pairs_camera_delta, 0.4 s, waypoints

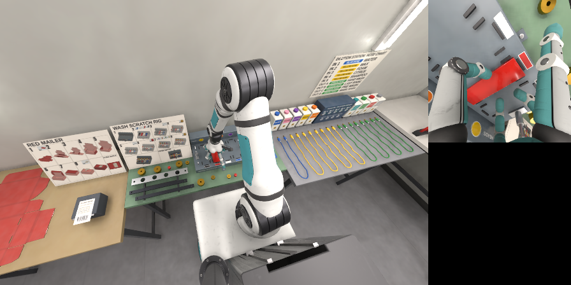R 4 75 931, -1 57 82, -98 17 -13, 56, tips 0 -35 137, 105 -34 136, 21 29 137, -21 30 138, -111 -37 130. Base. Head -14 54. Camera 872, 0 -58 -81

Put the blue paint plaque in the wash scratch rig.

position x=+0 y=-13 z=-18 rotation rx=-0.2 ry=+0.2 rz=-0.2 grip=+1 thumb thumb_x=+0 thumb_y=-1 thumb_z=+1 index index_x=+5 index_y=-1 index_z=-4 middle middle_x=+0 middle_y=+0 middle_z=+0 ring ring_x=-1 ring_y=+0 ring_z=+0 little little_x=-1 little_y=+0 little_z=-1 | base forward=+0 left=+0 turn_left=+0.0
